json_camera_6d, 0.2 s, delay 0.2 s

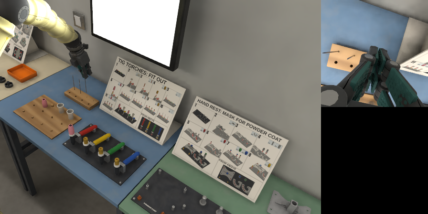R -390 -178 1476, 10 60 79, 81 41 -41, 2. Base. Camera 1026, 10 -76 -64
{"arm": {"position": [-0.390, -0.178, 1.476], "rotation": [0.571, -0.686, 0.451, 0.815, 0.408, -0.412], "gripper": 0.002}, "base": [0.000, 0.000, 0.000]}

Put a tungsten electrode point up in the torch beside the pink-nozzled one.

{"arm": {"position": [-0.397, -0.159, 1.408], "rotation": [0.572, -0.687, 0.448, 0.815, 0.413, -0.408], "gripper": 0.000}, "base": [0.000, 0.000, 0.000]}
